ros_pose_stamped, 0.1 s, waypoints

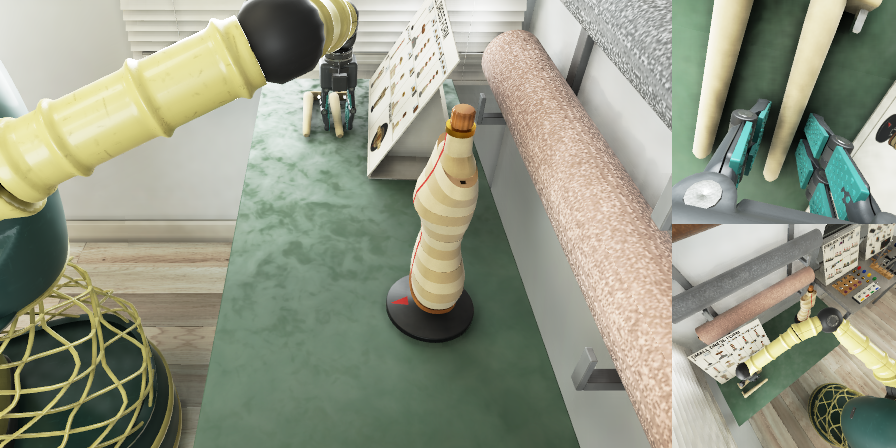R 797 132 20, 0 0 -100, 96 -29 0, 39. Base. Camera 373 -929 698, 28 70 -66, 93 -36 1
pose: {position: {x: 0.7965, y: 0.1319, z: 0.0197}, orientation: {x: -0.803, y: -0.596, z: -0.001, w: 0.000}}
gripper: {position: 0.0390}
base: {forward: 0.0000, left: 0.0000, turn_left: 0.000}

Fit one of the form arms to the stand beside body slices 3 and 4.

pose: {position: {x: 0.7965, y: 0.1319, z: 0.0199}, orientation: {x: -0.804, y: -0.595, z: -0.003, w: 0.000}}
gripper: {position: 0.0089}
base: {forward: -0.0001, left: 0.0000, turn_left: 0.000}
